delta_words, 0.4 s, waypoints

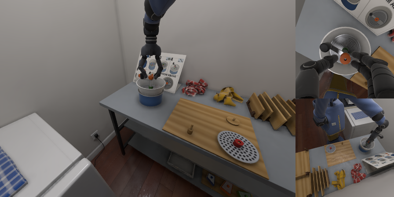R 18 238 591, 0 100 -2, 100 0 -1, 38, tips 0 -31 177, 15 30 178, -15 30 179. Base. Head 15 35. Camera 428, 0 58 82, 100 0 0

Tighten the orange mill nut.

R left 1 near 1 ccw 42 close 1t500500500i500500500 B500500500
